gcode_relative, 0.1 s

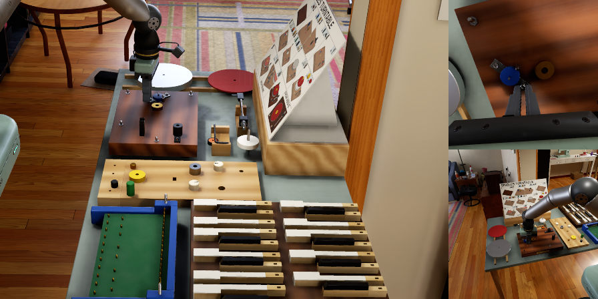R 430 421 824, -1 0 -100, -13 -99 0, 7. Base. Camera 542 -1275 1673, 5 86 -51, 100 -4 5

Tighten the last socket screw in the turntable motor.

G91 G1 X0.0 Y0.0 Z0.0 A0.0 B0.0 C0.0 S0.0
